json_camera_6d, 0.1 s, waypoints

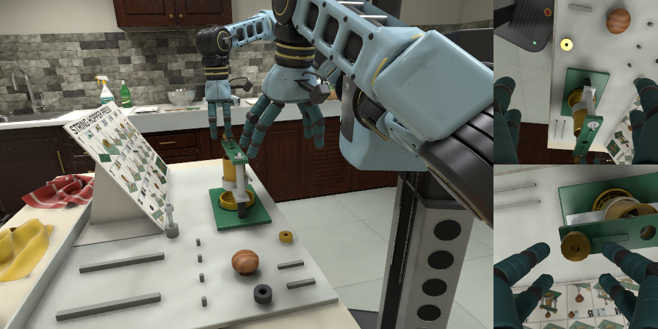R -70 -92 773, 5 94 34, 9 34 -94, 48, tips 18 -32 131, 19 32 131, -19 32 131, -19 -32 131. L 64 -42 509, -6 84 54, -93 15 -33, 112, tips 18 66 131, 19 -66 131, -19 -67 131, -19 66 131. Base. Camera 377, -4 -94 -34
{"right": {"position": [-0.070, -0.092, 0.773], "rotation": [0.995, -0.074, 0.068, 0.089, 0.336, -0.938], "gripper": 0.048, "thumb": [0.018, -0.032, 0.131], "index": [0.019, 0.032, 0.131], "middle": [-0.019, 0.032, 0.131], "ring": [-0.019, -0.032, 0.131]}, "left": {"position": [0.064, -0.042, 0.509], "rotation": [0.358, 0.525, -0.772, -0.932, 0.150, -0.330], "gripper": 0.112, "thumb": [0.018, 0.066, 0.131], "index": [0.019, -0.066, 0.131], "middle": [-0.019, -0.067, 0.131], "ring": [-0.019, 0.066, 0.131]}, "base": [0.000, 0.000, 0.000]}

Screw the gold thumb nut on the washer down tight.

{"right": {"position": [-0.066, -0.088, 0.764], "rotation": [0.773, -0.248, 0.583, 0.632, 0.237, -0.738], "gripper": 0.048, "thumb": [0.018, -0.033, 0.131], "index": [0.019, 0.032, 0.131], "middle": [-0.019, 0.033, 0.131], "ring": [-0.019, -0.032, 0.131]}, "left": {"position": [0.064, -0.042, 0.509], "rotation": [0.359, 0.528, -0.770, -0.932, 0.154, -0.330], "gripper": 0.112, "thumb": [0.018, 0.066, 0.132], "index": [0.019, -0.065, 0.131], "middle": [-0.019, -0.066, 0.131], "ring": [-0.019, 0.066, 0.131]}, "base": [0.000, 0.000, 0.000]}
